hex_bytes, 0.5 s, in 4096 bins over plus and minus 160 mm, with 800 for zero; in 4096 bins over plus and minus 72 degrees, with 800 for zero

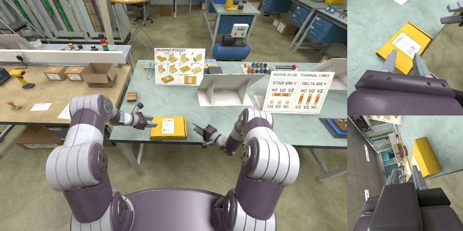R 131 691 496, -65 21 73, 14 98 -16, 40. L -123 681 519, 66 64 39, 50 1 -87, 45. Base. Head 0 50. Camera 823, 0 77 64, 100 0 0

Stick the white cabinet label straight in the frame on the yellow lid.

7FE7FF8008008008009317AE86B5E3800800800851800800800800800
